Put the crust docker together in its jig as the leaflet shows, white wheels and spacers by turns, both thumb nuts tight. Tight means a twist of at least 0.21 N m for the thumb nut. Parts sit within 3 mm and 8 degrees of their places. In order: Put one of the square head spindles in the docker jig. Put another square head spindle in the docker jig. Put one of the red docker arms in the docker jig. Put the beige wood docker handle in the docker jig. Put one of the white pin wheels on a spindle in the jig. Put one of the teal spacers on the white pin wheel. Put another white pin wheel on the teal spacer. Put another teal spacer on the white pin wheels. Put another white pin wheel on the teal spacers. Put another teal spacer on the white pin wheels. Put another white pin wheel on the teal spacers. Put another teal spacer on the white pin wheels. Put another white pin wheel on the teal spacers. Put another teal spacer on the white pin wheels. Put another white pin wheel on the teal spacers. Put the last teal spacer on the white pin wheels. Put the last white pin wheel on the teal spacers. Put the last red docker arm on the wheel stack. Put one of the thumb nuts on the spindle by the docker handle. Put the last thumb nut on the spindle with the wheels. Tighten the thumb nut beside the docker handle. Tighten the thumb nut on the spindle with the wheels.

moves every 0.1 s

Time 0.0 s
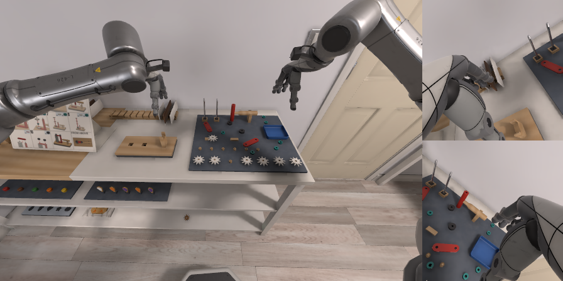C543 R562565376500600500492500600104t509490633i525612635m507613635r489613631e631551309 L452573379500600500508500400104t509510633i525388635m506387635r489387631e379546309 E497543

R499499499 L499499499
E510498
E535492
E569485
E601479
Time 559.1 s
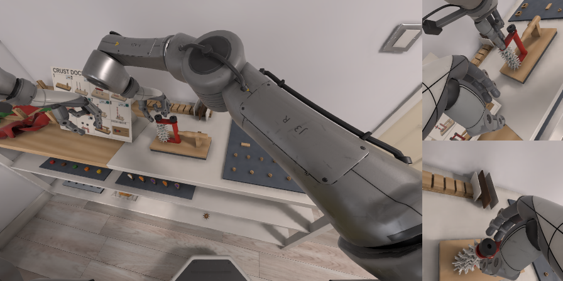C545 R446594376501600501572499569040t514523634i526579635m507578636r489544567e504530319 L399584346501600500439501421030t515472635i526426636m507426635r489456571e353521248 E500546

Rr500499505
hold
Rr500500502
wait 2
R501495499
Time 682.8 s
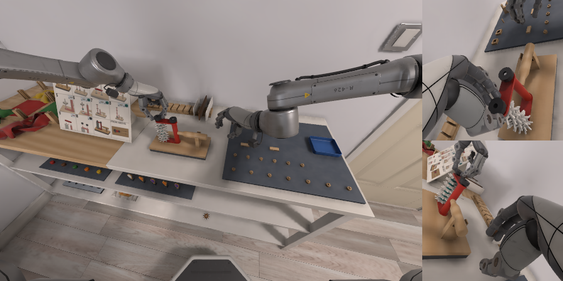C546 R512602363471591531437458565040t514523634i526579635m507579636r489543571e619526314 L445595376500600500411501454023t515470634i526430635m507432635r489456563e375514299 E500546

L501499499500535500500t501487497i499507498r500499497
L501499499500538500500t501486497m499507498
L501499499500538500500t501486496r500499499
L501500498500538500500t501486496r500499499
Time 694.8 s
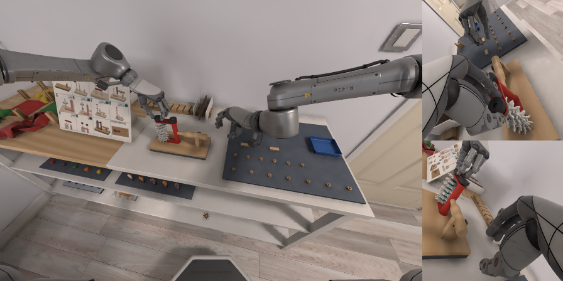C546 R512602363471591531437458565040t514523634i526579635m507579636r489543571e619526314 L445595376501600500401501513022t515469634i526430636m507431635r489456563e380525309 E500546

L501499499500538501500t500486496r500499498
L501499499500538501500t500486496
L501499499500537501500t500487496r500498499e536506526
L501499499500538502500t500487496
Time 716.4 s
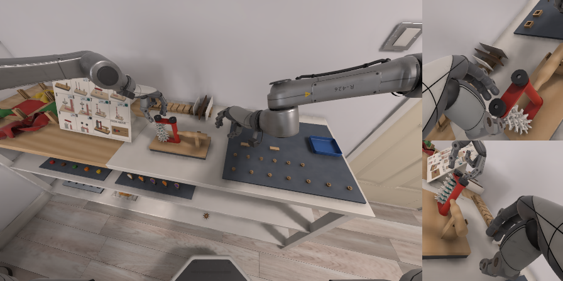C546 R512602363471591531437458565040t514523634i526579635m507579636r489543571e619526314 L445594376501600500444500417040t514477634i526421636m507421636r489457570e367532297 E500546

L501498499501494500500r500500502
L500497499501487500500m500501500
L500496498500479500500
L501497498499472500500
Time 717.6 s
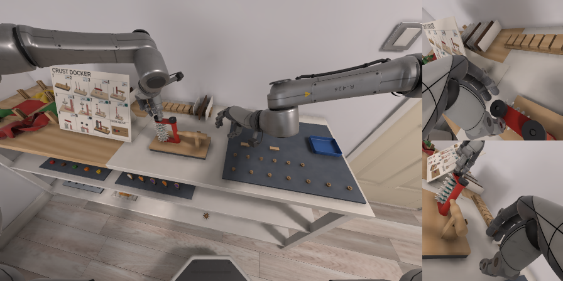C546 R512602363471591531437458565040t514523634i526579635m507579636r489543571e618526314 L444593376501600500579499439040t514477634i526421636m507422636r489457571e389522316 E500546

L501500498499454501500e540498524
L501500498499454501500e544487520
L501499498499454501500e545481516
L501498498499453501500e544482512
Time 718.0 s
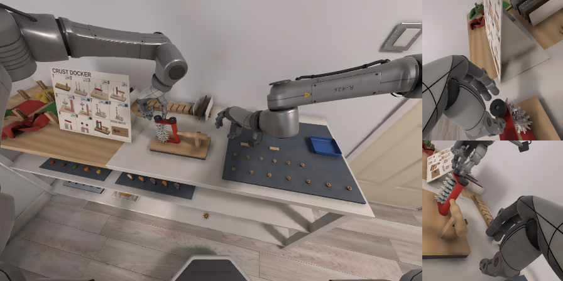C546 R512602363471591531437458565040t514523634i526579635m507579636r489543571e618526314 L444594375501600500600499501040t514477634i526421636m507422636r489457571e405518323 E500546

L501498498499453501500e541486510
L500498499500454500500e530499510
L500498500500454500500e522507510
L500500499499454499500e514514509
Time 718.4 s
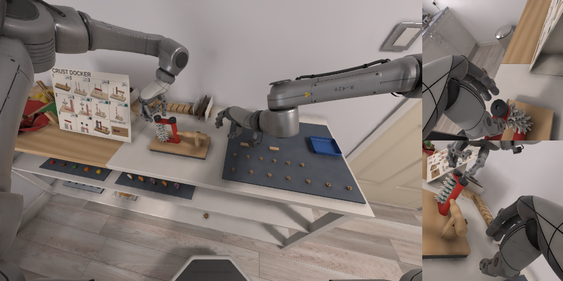C546 R512602363471591531437458565040t514523634i526579635m507579636r489543571e618526314 L445593375499600501577500563040t514477634i526421636m507422636r489457571e417515327 E500546

L500500499499454499500
L500501499500455499500
L500502499500460499500
L500502499500467499500
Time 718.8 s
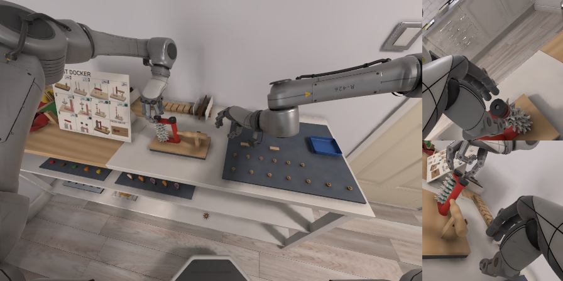C546 R512602363471591531437458565040t514523634i526579635m507579636r489543571e619526314 L445594375499600500527500596040t514477634i526421636m507422636r489457571e416522329 E500546

L500502499500475499500
L500501499500482499500
L500500498500491499500
hold
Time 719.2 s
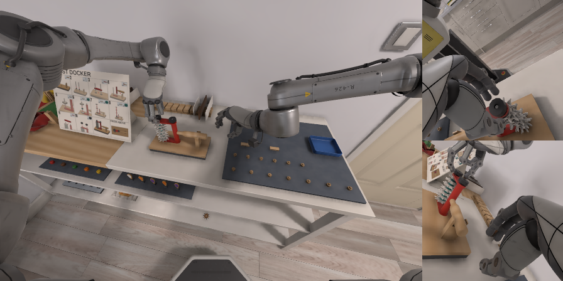C546 R512602363471591531437458565040t514523634i526579635m507579636r489543571e619526314 L445594376500600500505500600040t514477634i526421636m507422636r489457571e412525329 E500546

hold
L500500499500500500500t500498500i500503500m500503500
Lt501495500i500506500m500506500
Li500506500
Lt501496500i500506500m500506500
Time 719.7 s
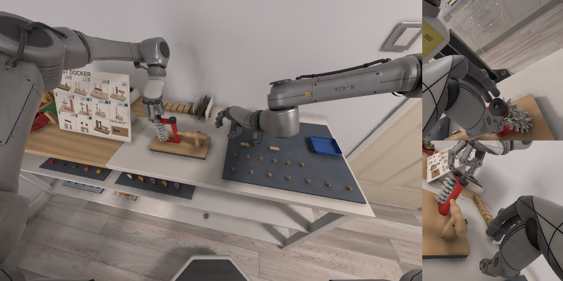C546 R512602363471591531437458565040t514523634i526579635m507579636r489543571e619526314 L445594376500600500505500600031t515473634i526426636m507427636r489457571e412525329 E500546

Lt501496500i500506500m500506500
Li500506500m500506500
Lt501496500i500502499m500506499
Lt500497499i500503499m500502499
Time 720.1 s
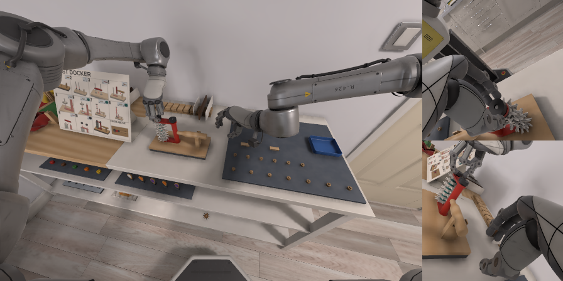C546 R512602363471591531437458565040t514523634i526579635m507579636r489543571e619526314 L445594376500600500505500600024t515472635i526430636m507433636r489457571e412525329 E500546

Lt501489497i499506498m500504498r500500498
Lt502482495i499510498m500507497r500500497
Lt501485496i499508498m500507497r500500497
L499499498500502500500t501486497i499508498r500500497
L499499498500504500500t501486497r500500497
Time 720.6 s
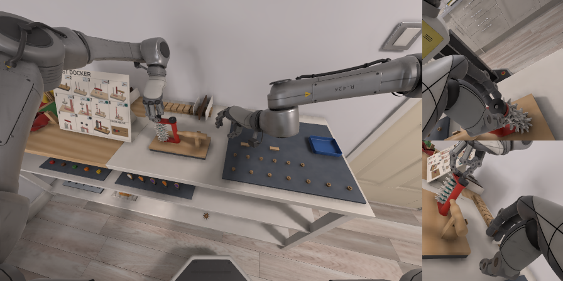C546 R512602363471591531437458565040t514523634i526579635m507579636r489543571e619526314 L445594376500600500506500600022t515470634i526431636m507433635r489457568e412525329 E500546

L500499499500506500500t501486496m499507497r500500497
L500499499500508500500t501485496r500500497
L499499499500511500500t501484495i498509497m499508497r500499497
L500498498500513500500t502482495i498511497m500509497r500499497
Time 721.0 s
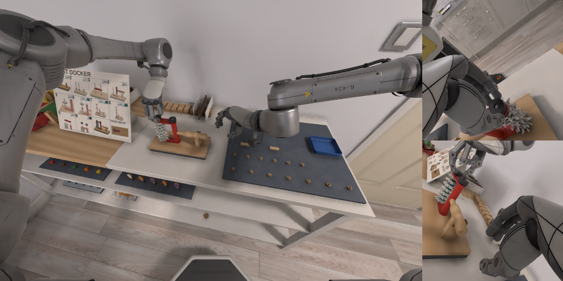C546 R512602363471591531437458565040t514523634i526579635m507579636r489543571e619526314 L445594376500600500515500599022t515470634i526431636m506433635r489457565e414525329 E500546

L500498498500512500500t502482495r500499497
L500499498500510500500t501482495r500499498e508496502
L500499499500507500500t501482495
L500499499501505500500t502480494m500509496r500498499
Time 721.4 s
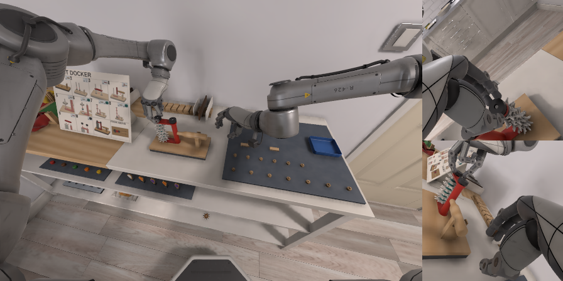C546 R512602363471591531437458565040t514523634i526579635m507579636r489543571e619526314 L445595375500600499532500595021t515470634i526432636m507433636r489455561e416523329 E500546

Lt502480494
Lt502480494
L500499499500501500500t502480494m499509496
Lt502480494i498511496
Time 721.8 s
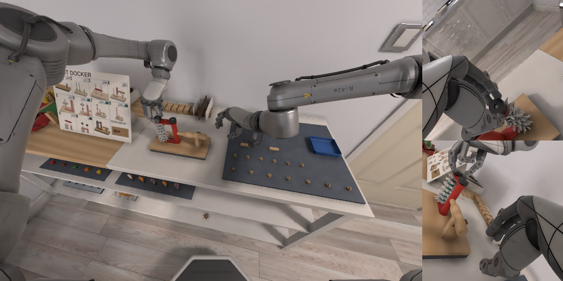C546 R512602363471591531437458565040t514523634i526579635m507579636r489543571e619526314 L445595376500600500534500594021t515470634i526432636m507433635r489453560e416523329 E500546

Lt502480494
Lt502480494
Lt502480494
Lt502480494
L499499498t502480494
Lt502480494
Lt502480494
Lt502480494
Lt501480494
L500499499500501500500t501480494
L499499499500504500500t501480494
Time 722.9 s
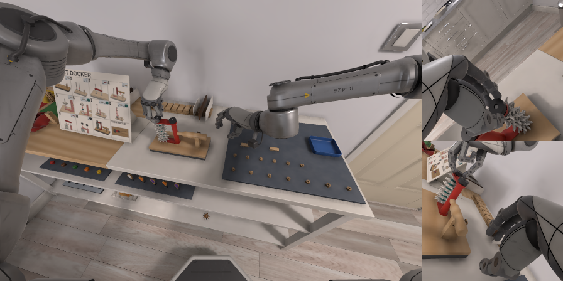C546 R512602363471591531437458565040t514523634i526579635m507579636r489543571e619526314 L445595375500600500535500594021t515470634i526432635m506433635r489453560e416523329 E500546

L499499499500508500500t501480494
L500499498500511500500t501480494
L500499499500514500500t501480494
L499500499500517500500t501480494
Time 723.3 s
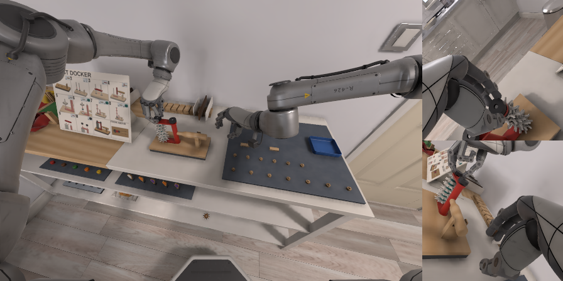C546 R512602363471591531437458565040t514523634i526579635m507579636r489543571e619526314 L445595375501600500548500588021t515470634i526432635m506433635r489453560e417521329 E500546

L499500499501518500500t501480494
L499500498501516501500t501480494
L500500499500513501500t501480494
L500500499500509500500t501480494
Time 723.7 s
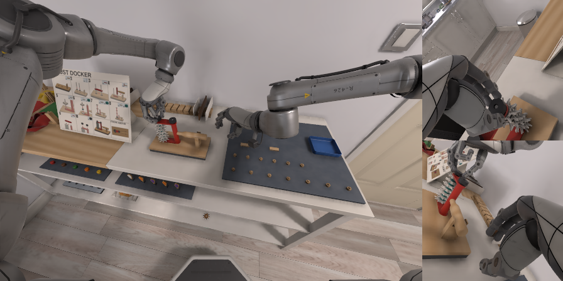C546 R512602363471591531437458565040t514523634i526579635m507579636r489543571e618526314 L444595376500600500567500574021t515470634i526432635m506434635r489453560e418519328 E500546

L499500499500506500500t501480494
Lt501480494
Lt501480494
Lt501480494
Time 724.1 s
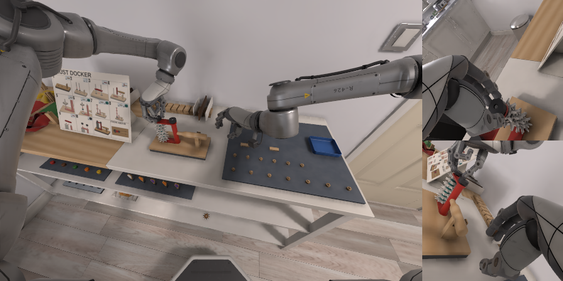C546 R512602363471591531437458565040t514523634i526579635m507579636r489543571e618526314 L444595376500600500571500571021t515470634i526432635m506434635r489453560e418518328 E500546

Lt501480494
L499500499500502500500t501482495i498510497m500508497
L499500499500506500500t501482495m500507497
L499500499500512500500t501483495i498509497
L499500498500517500500t501483495
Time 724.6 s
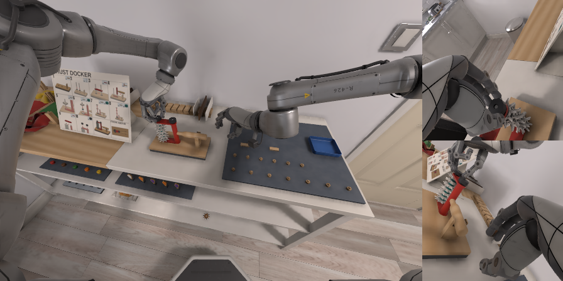C546 R512602363471591531437458565040t514523634i526579635m507579636r489543571e618526314 L444595376500600500577500564021t515470634i526432635m506433635r489453560e418517328 E500546

L499500499501522500500t500484495
L500500499500527500500t500484496i498509498m500506498
L500499499500530500500t500484496e499487494
L499499499500531500500t500484496
